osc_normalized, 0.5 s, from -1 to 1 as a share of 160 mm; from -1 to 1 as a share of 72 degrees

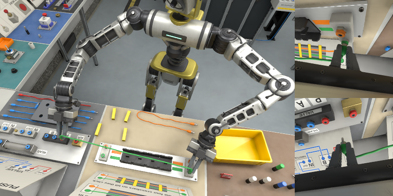R 661 -307 122, 69 15 -71, -22 98 0, 12. L 555 267 64, 70 -10 -71, 14 99 0, 12. Base. Camera 826 156 877, -54 -21 -81, -39 92 2

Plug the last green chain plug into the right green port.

[0.000, 0.000, 0.000, 0.000, 0.000, 0.000, 1.00, -0.003, -0.003, 0.000, 0.002, 0.000, -0.001, 0.37, 0.000, 0.000, 0.000]
